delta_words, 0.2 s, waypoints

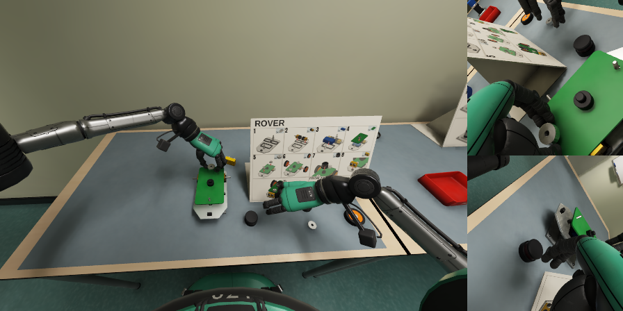R 154 459 206, -7 96 27, -99 -5 -9, 80, tips 15 -1 124, 24 94 125, 6 94 126, -10 40 66, -21 39 60. L -79 445 356, -1 100 1, -98 -1 22, 28, tips 15 -25 125, 23 -66 125, 7 -69 125, -10 -43 56, -22 -42 51. Base. Head -2 42. Camera 1341, 0 73 68, 100 0 0

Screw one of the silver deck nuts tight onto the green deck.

R right 0 tipaway 0t500500500i500500500m500500500r500499499l500500500 L right 2 ccw 24 open 1t500500499i501499500m500500500r500502506l501502505 B500500501 E501499
